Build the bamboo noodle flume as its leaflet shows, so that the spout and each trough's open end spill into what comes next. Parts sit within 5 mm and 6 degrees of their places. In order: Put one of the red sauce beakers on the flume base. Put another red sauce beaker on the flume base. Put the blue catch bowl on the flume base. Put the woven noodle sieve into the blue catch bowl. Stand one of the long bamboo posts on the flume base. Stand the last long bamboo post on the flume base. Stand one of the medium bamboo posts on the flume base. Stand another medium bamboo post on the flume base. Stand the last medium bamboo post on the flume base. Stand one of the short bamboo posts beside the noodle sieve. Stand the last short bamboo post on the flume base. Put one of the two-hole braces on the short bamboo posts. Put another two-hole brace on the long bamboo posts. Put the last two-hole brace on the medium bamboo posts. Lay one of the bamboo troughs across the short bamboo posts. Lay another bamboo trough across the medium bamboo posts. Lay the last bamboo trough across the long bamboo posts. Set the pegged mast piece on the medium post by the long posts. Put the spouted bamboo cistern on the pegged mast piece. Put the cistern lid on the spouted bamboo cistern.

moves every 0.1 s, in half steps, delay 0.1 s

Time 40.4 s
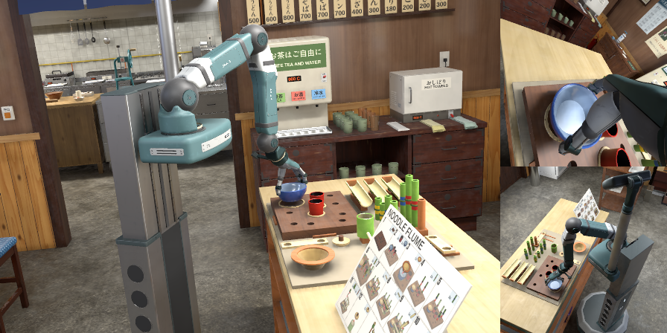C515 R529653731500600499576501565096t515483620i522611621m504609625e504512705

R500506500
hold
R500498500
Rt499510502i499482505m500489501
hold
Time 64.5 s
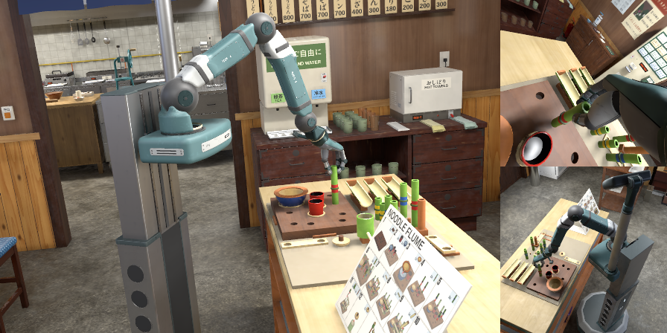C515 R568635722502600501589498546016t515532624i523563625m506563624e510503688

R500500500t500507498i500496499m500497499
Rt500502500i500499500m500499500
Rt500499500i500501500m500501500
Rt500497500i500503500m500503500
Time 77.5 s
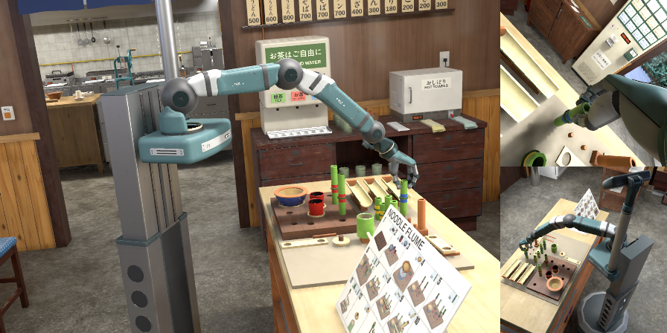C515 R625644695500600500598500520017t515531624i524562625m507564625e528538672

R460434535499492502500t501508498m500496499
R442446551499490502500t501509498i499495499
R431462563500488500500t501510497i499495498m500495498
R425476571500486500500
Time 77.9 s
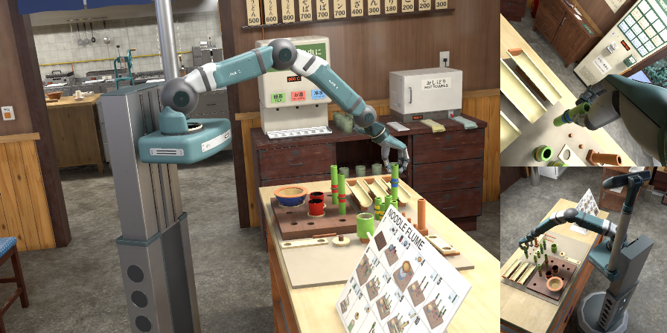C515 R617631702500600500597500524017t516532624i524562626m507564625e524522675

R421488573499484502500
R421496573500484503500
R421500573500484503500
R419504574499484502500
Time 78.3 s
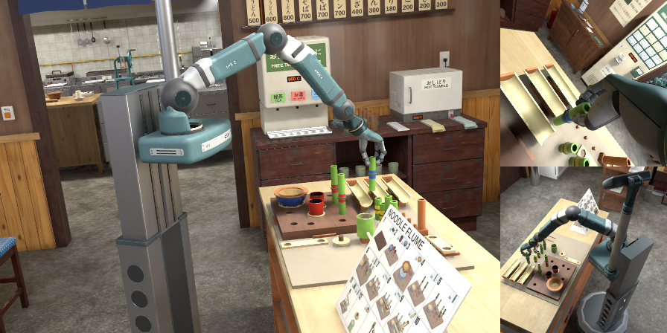C515 R600628717501600500594499535016t516532624i524562625m507564625e518511682

R419506574500482500500
R419510574500482500500
R421514575500482500500
R423522572502482501500
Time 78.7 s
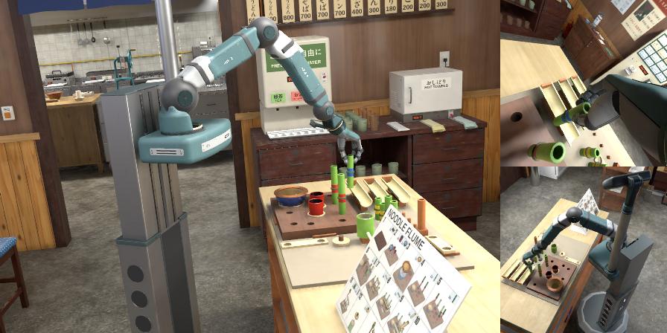C515 R583629732501600500588499547016t516532624i524562625m507564625e512506690

R435530561500486503500
R449536546500488503500
R471530528
R487520513
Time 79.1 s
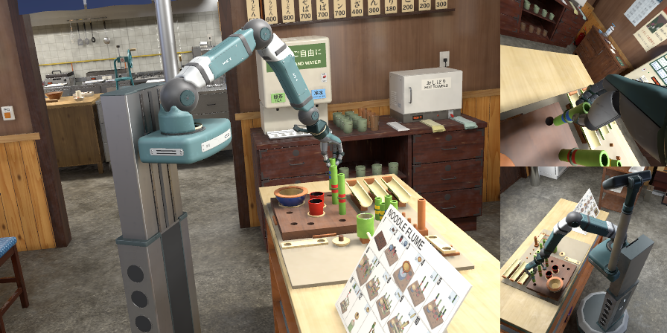C515 R569635744500600499582500557016t516532624i524562625m507564625e508508698

hold
hold
hold
hold
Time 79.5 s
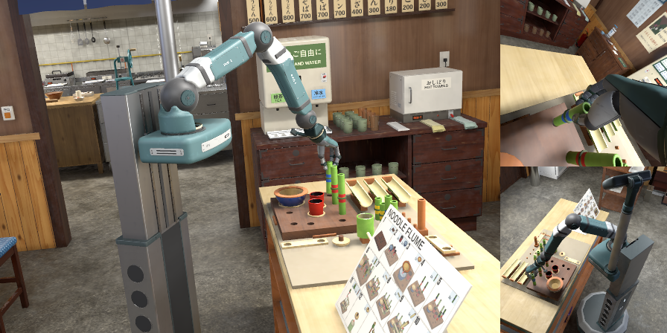C515 R567638746500600500582500558016t516532624i524562625m507564625e508510699

R501506498
R503510500
R503512500
R501514498
R498516499501498498500
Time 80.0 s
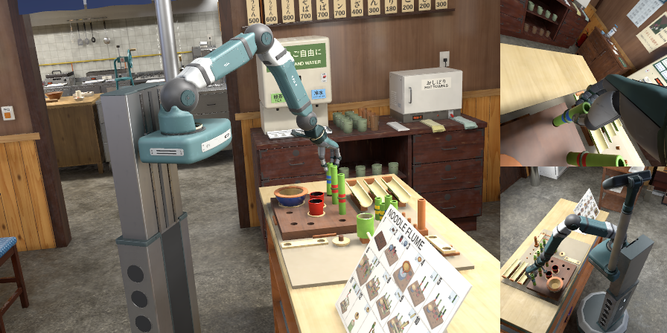C515 R568640746500600500582500558016t516532624i524562625m507564625e509512700

R498518499500498497500
R496522499501496496500
R493526499499494494500
R494520501499494494500
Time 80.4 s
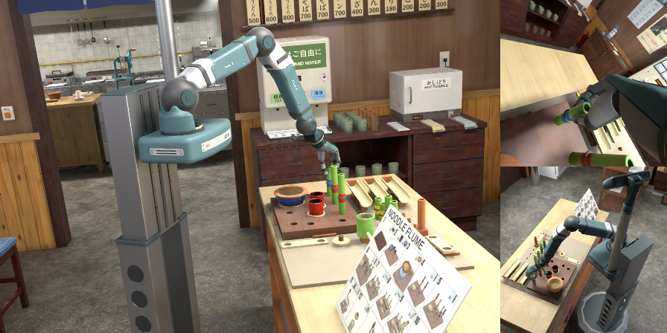C515 R567644746502600500581499559016t516532624i524562625m507564625e510515701

R497510500
R497504500
hold
hold
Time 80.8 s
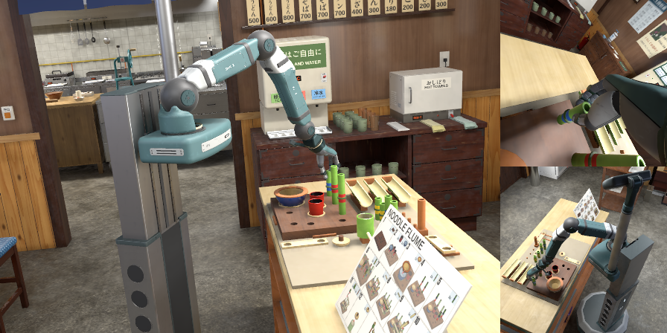C515 R567647746504600500579497561016t516532624i524562625m507564625e510517701

R500500500
Rt501507498i499496499
Rt500502500i500499500m500499500
R500498500t500499500i500501500m500501500
Rt500497500i500503500m500503500
Rt500495500i500505500m500505500
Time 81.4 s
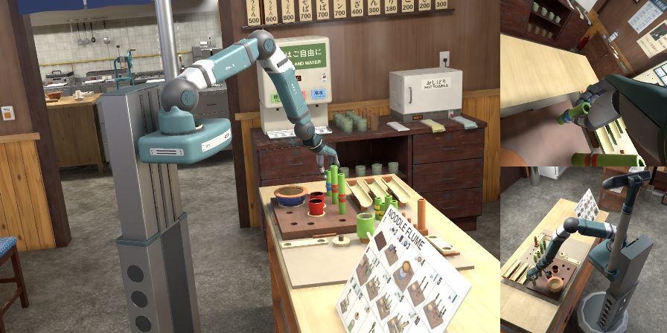C515 R566646746504600500579497561019t515530624i524563625m507565625e510517701

Rt500493500i500508500m500507500
Ri500506500m500504500
hold
R500496500t500499500
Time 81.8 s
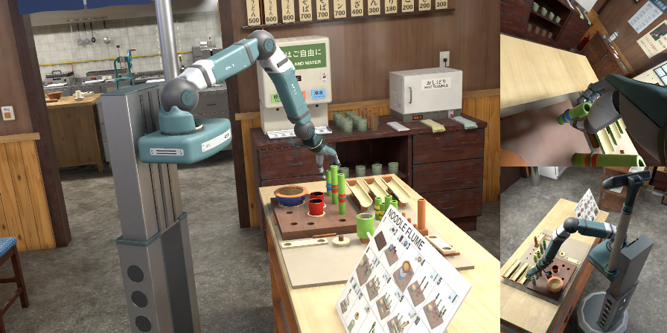C515 R566646746504600500579497561032t515524624i524570625m507571625e510517701

R500476500
R500456497
R502438491
R508430483500504500500
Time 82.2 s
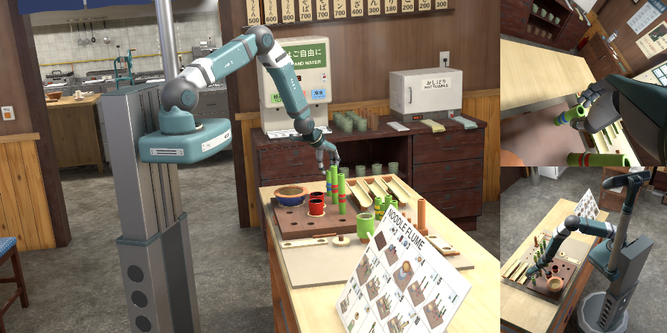C515 R567640746504600499579497561033t515523624i524571625m507571625e509513700

R518434461500508500500
R529446437499514502500t500501500
R538462418500518503500i500499500
R545476406500522503500
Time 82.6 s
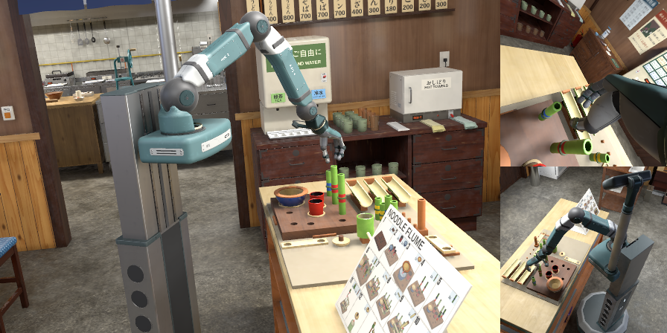C515 R571627736504600499584497555032t515523624i524571625m507571625e506502693

R547488400500522503500
R547496397499522502500
R548504396500522500500
R548508396500524500500
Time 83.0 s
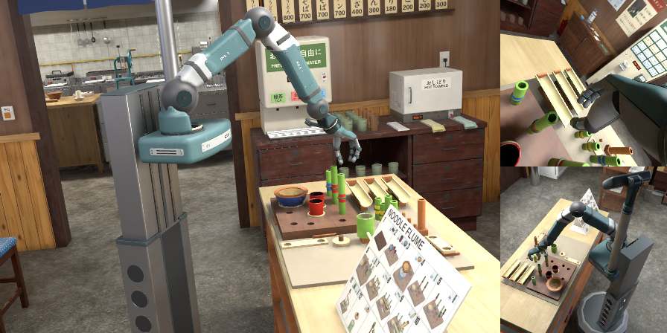C515 R581625715502600499592498540031t515524624i524570625m507571625e510499683

R548510396500524503500
R547512394500522503500
R545514396500522500500
R545518396500520500500
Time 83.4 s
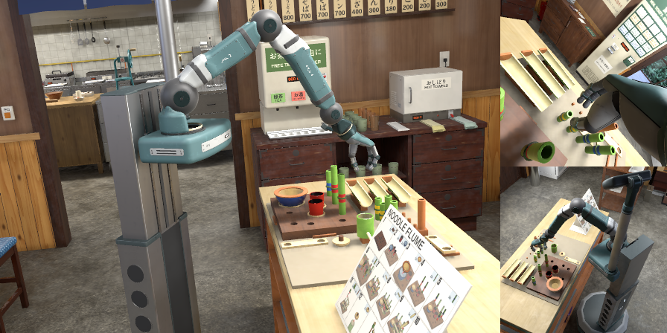C515 R591627693500600500597500523031t515524624i524570625m507571625e515501673

R547522397500520500500
R545528403500520500500
R538534415500516500500
R529536434500512500500
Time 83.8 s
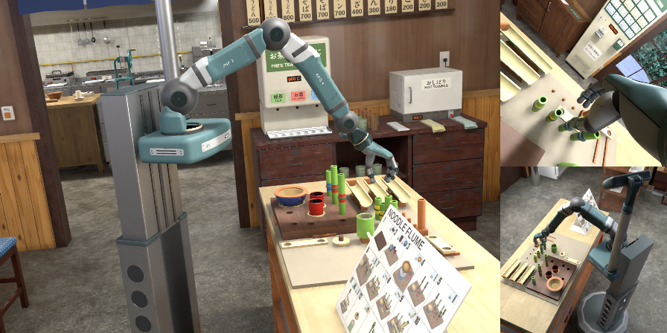C515 R601633673500600500600500509031t515524624i524570625m507571625e520508663

R515530461
R504520482498502499500
R499510494
hold
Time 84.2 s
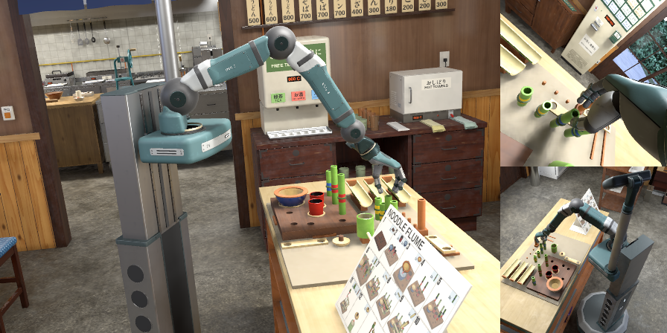C515 R604638666499600500600501505031t515524624i524570625m507571625e524514659

hold
hold
R501516498
R503534500
R501542498
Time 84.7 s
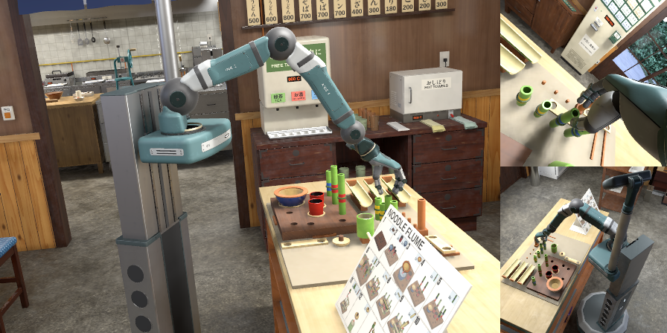C515 R604640666500600500600500505031t515524624i524570625m507571625e524516658

R500538500t500505500i500496500m500496500
R500524500
R500510500i500496500m500496500
Rt500504500i500496500m500495500
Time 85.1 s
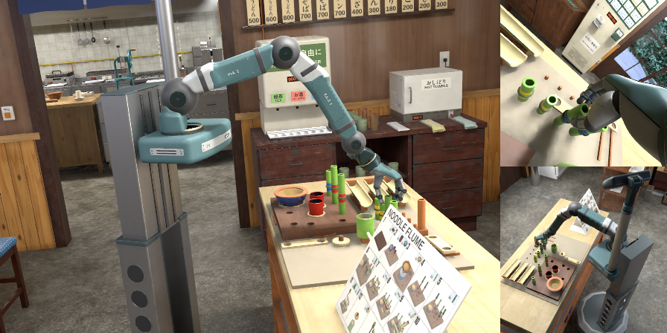C515 R605647666500600500600500505025t515527624i524567625m507568625e527522658

Rt500504500i500496500
Rt500504500i500496500m500495500
Rt500499500i499495500m500495500
Rt500502499i499499500m500499500
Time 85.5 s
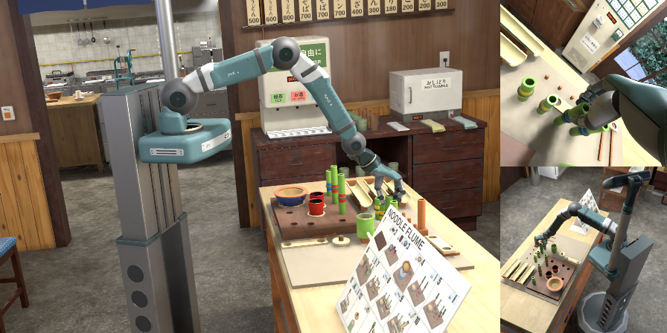C515 R605648666500600500600500505018t515530625i524563625m507564625e527522658

Rt500507498i499499499m500499499
R500498500t501513497i499498499m500498499
R500484500t501512497i499496499m499497498
R497468500i499495499m499495498
